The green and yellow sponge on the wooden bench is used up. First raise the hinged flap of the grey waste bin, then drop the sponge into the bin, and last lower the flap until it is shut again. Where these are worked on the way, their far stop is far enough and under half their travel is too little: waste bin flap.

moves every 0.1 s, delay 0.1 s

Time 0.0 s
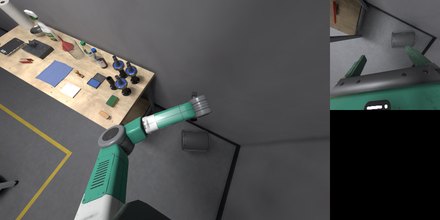C568 R534658303497599516599500514110e455608261

hold
B505500500
B518500500
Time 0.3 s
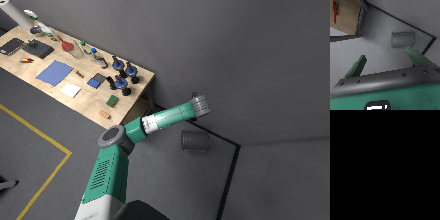C568 R534658303497599516599500515110e455608261

B534500500
B544500499
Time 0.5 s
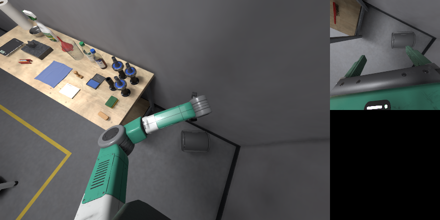C568 R534659303498599516599500514110e455608259

B545500499
B537500500
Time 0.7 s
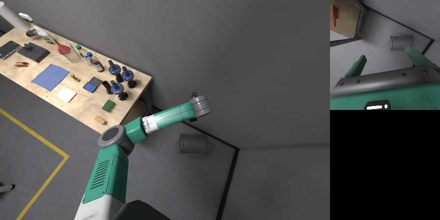C568 R534658303498599516599500514110e454608258

B519500500
hold
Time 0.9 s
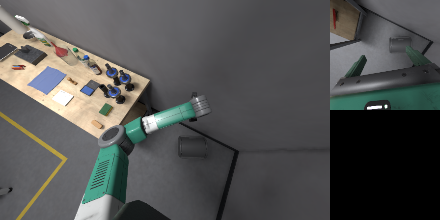C568 R534658303498599516599500515110e455608259

hold
hold
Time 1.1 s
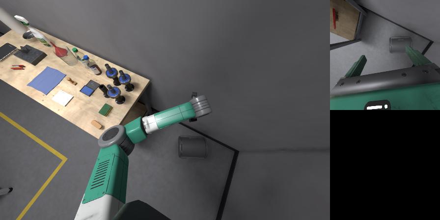C568 R534658303497599516599500514110e456608261

hold
hold
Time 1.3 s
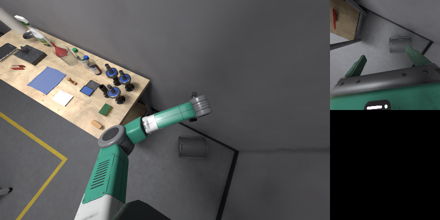C568 R534658303498599516599500514110e456608261

hold
R500501500
R500503500
R500506500e500507500
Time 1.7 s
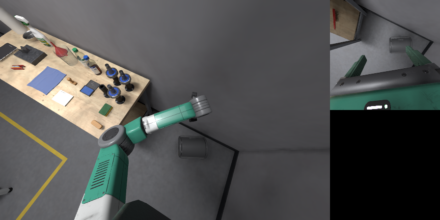C568 R534659303498599516599500514110e455608261

R500510500e500511500
R500513500e500515501
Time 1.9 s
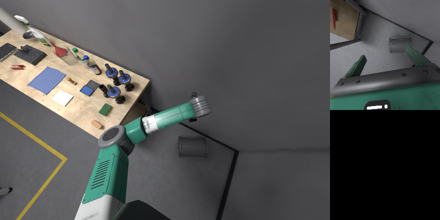C568 R534659303498599516599500514110e456608261

R500516500e500517501
R500520500e500520500
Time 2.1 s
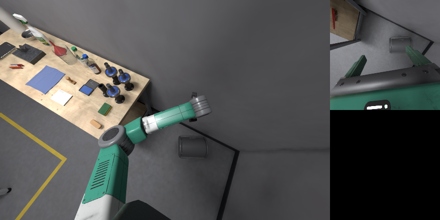C568 R534659303498599516599500514110e456608261

R500523500e500521499
R500526500e500522499
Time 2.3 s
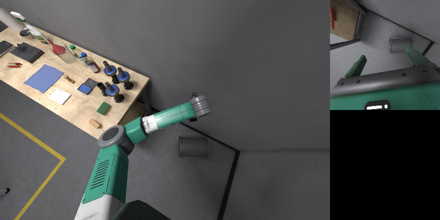C568 R534658303498599516599500514110e455608261

R500526500e500523499
R500524500e500523499
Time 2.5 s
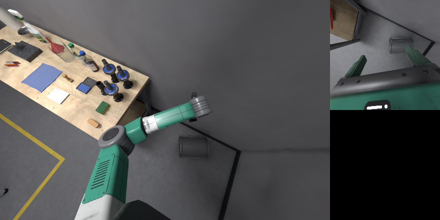C568 R534660303498599516599500514110e456608260

R500522500e500522500
R500521500e500522500
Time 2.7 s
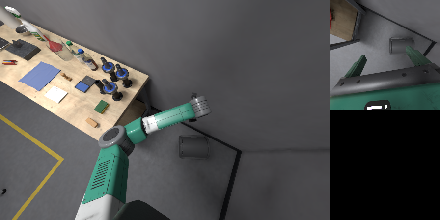C568 R534660303498599516599500514110e456608260

R500521500e500522500
R500521500e500521500
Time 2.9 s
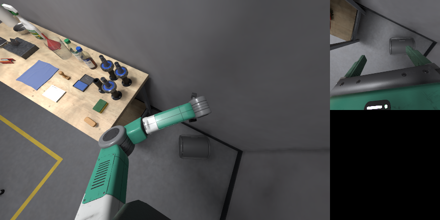C568 R534660303498599516599500514110e456608260

R500521500e500521500
R500522500e500521500
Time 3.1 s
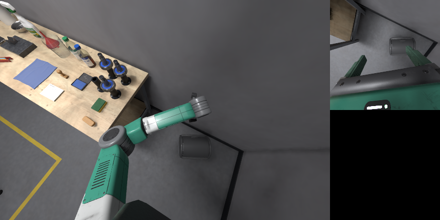C568 R534660303498599516599500514110e456608260

R500521500e500521500
R500521500e500521500
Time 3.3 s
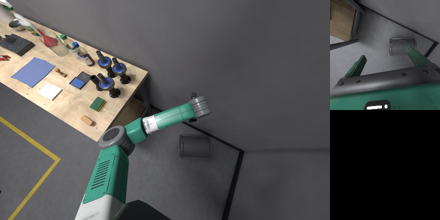C568 R534660303498599516599500514110e456608260

R500520500e500521500
R500521500e500521500
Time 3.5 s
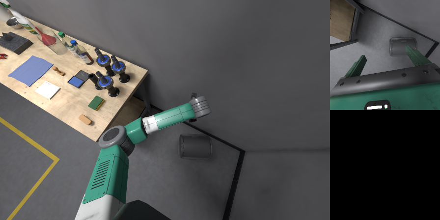C568 R534660303498599516599500514110e456608260

R500521500e500521500
R500521500e500521500
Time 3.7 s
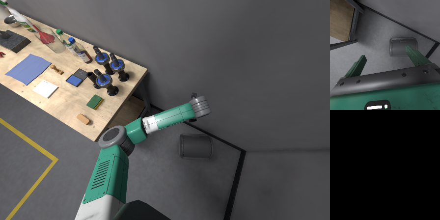C568 R534660303498599516599500514110e456608260

R500521500e500521500
R500521500e500521500
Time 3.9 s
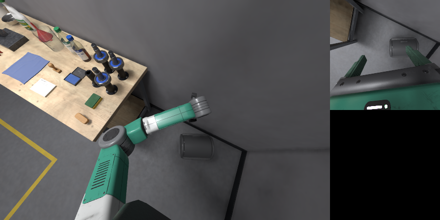C568 R534660303498599516599500514110e456608260

R500521500e500521500
R500521500e500521500
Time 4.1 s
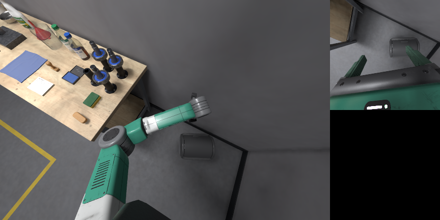C568 R534660303498599516599500514110e456608260

R500521500e500521500
R500521500e500521500
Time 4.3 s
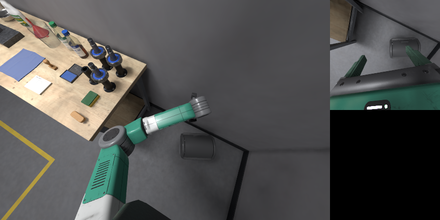C568 R534660303498599516599500514110e456608260

R500521500e500521500
R500521500e500521500
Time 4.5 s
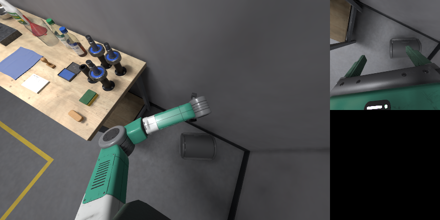C568 R534660303498599516599500514110e456608260

R500521500e500521500
R500520500e500521500
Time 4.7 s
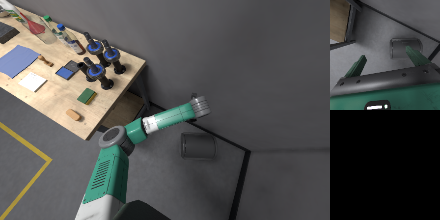C568 R534660303498599516599500514110e456608260

R500520500e500521500
R500521500e500521500
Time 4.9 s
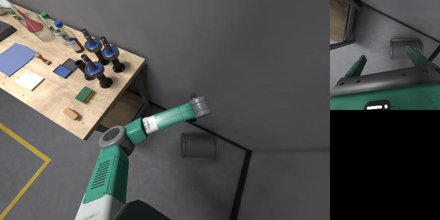C568 R534660303498599516599500514110e456608260

R500521500e500521500
R500521500e500521500
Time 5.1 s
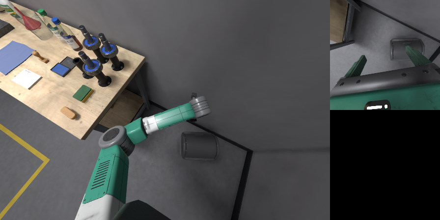C568 R534660303498599516599500514110e456608260

R500520500e499521500
R500522500e500521500
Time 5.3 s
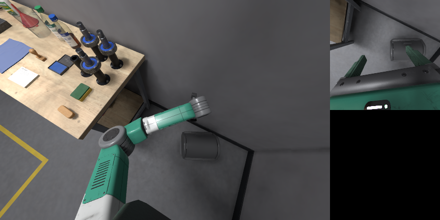C568 R534660303498599516599500514110e456608260

R500520500e500521500
R500521500e500521500
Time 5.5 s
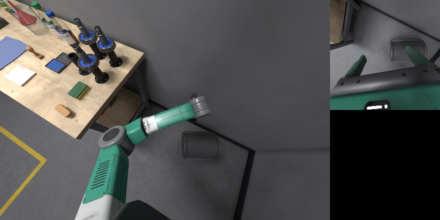C568 R534660303498599516599500514110e456608260

R500521500e500521500
R499521500e500521500
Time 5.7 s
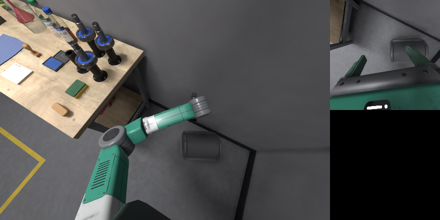C568 R534660303498599516599500514110e456608260

R500521500e500521500
R500520500e500521501
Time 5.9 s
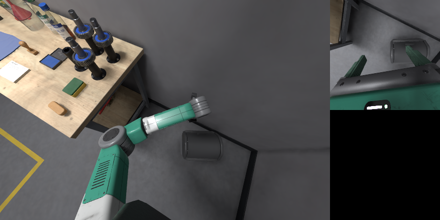C568 R534660303497599516599500514110e456608260

R500521500e500522501
R500520500e500522501
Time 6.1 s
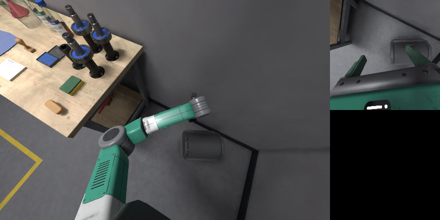C568 R534660303498599516599500514110e456608260

R500518500e500521501
R500514500e500517501
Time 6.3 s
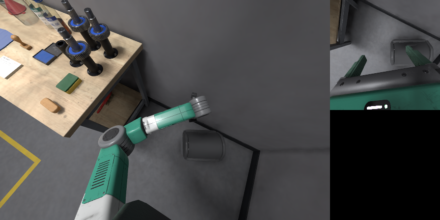C568 R534660303497599516599500515110e456608260

R500511500e500512501
R500507500e500507500
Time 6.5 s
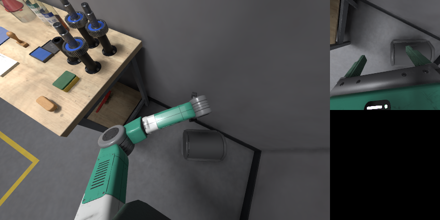C568 R534658303497599516599500514110e455608261

hold
hold
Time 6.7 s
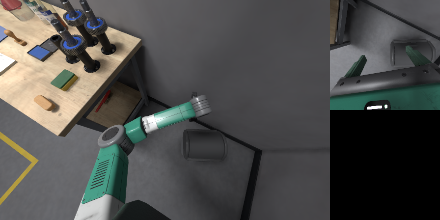C568 R534658303497599516599500515110e455608261

R500501500
hold
hold
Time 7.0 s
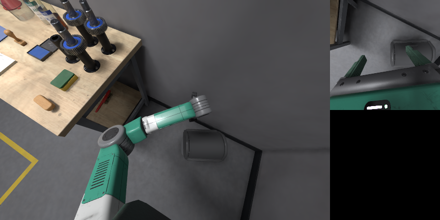C568 R534658303498599516599500514110e455608261

R500501500
R500505500e500505500
R500512500e500512500
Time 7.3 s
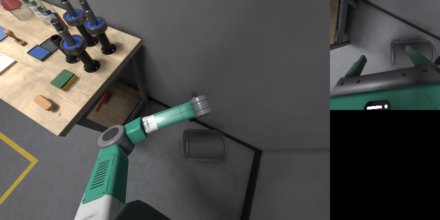C568 R534659303498599516599500514110e455608261

R500520500e500519500
R500525500e500523499
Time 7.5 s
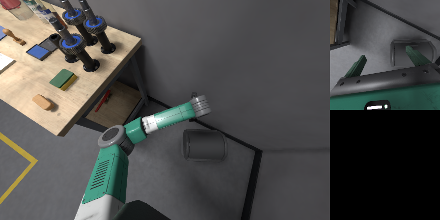C568 R534659303498599516599500514110e455608261

R500526500e500524499
R500522500e500522500
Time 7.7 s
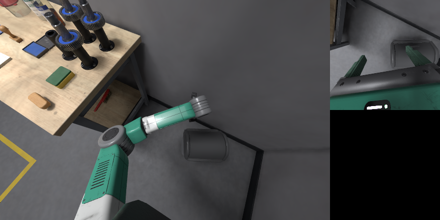C568 R534659303498599516599500514110e455608260

R500514500e500517501
hold
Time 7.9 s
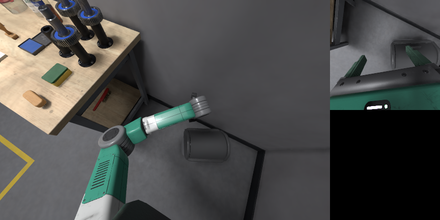C568 R534660303498599516599500514110e455608260

hold
hold
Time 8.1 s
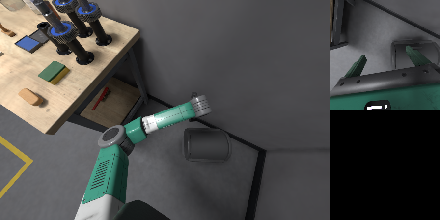C568 R534658303497599516599500514110e455608261

hold
hold
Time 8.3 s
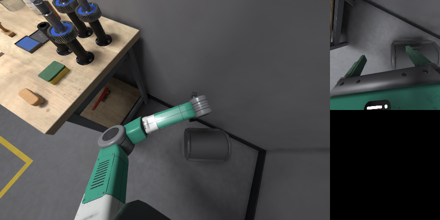C568 R534659303498599516599500514110e455608261

R508505495
R517511490502501500500
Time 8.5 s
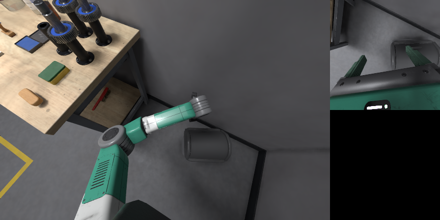C568 R534659303497599516599500515110e456608261

R528517484504502500500
R534521481506503499500
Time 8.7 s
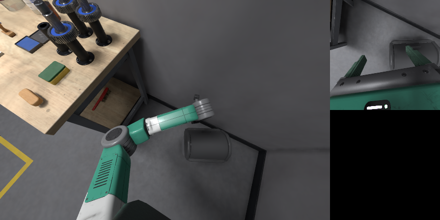C568 R538661300498598518599500514110e458609260

R540525479508505499500
R543527477509505499500
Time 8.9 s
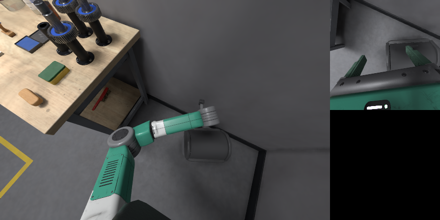C568 R545666296499598522599499511110e462611260

R544528476509505499500
R544529476509505499500
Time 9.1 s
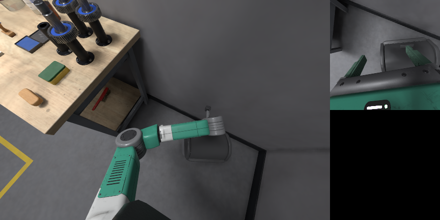C568 R554671292500596528600498508110e468613259

R542530479508505500500
R541532480507505501500
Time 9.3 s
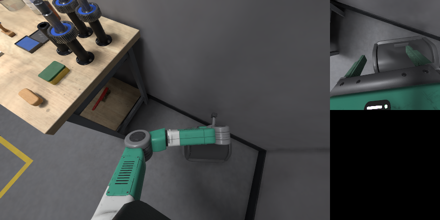C568 R563677287501594533600497504110e475615258

R538532483507505501500
R533532486506504501500
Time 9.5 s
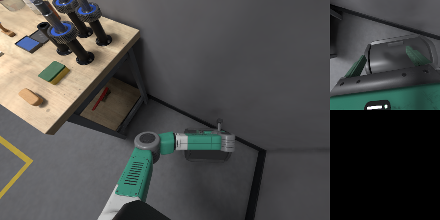C568 R571684283501593538600499501110e483616256

R524530492505503501500
R517527497504502500500
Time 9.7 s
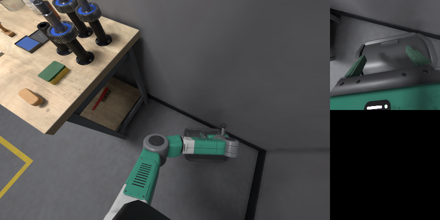C568 R577691281501591541600500498110e491617254

R510521502
R505516504501501500500
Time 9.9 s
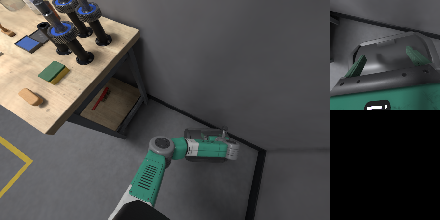C568 R580696280501590544600500497110e496618252

hold
R500503501
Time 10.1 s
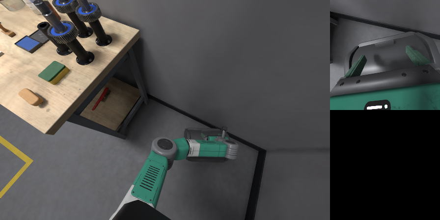C568 R581699281501590544600500497110e498618251

hold
hold
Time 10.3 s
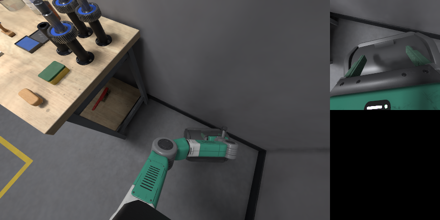C568 R581699281501590544600500496110e498618251

hold
R500504511
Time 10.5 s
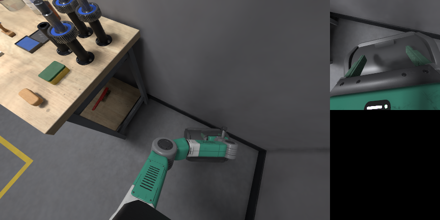C568 R581699281502590544600500496110e498618251

R499509521
R499517525
